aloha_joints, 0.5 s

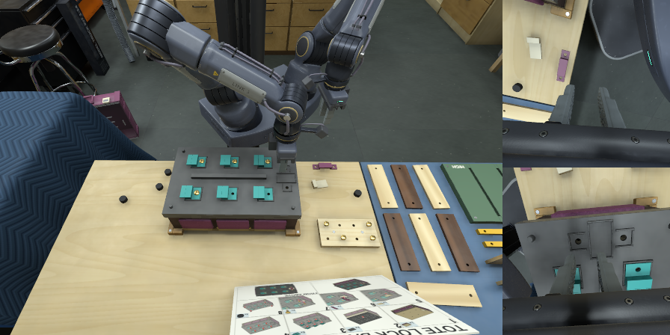R joints 39 21 57 117 -41 65 -14, 372 -198 175, 0 1 -100, 81 -59 -1, 27. L joints -11 25 37 114 -31 65 -51, 318 22 202, 0 0 -100, -90 44 0, 30. Torso joints 529. Base. Camera 692 -527 770, -49 33 -81, 57 82 -1
[-0.198, 0.435, 0.638, 1.992, -0.545, 1.132, -0.883, 0.28, 0.679, 0.371, 1.002, 2.039, -0.714, 1.137, -0.245, 0.25, 0.529, 0.000, 0.000, 0.000]

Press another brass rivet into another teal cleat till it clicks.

[-0.199, 0.435, 0.637, 1.996, -0.546, 1.129, -0.881, 0.28, 0.411, 0.749, 0.858, 1.611, -0.914, 1.295, -0.212, 0.29, 0.530, 0.000, 0.000, 0.000]
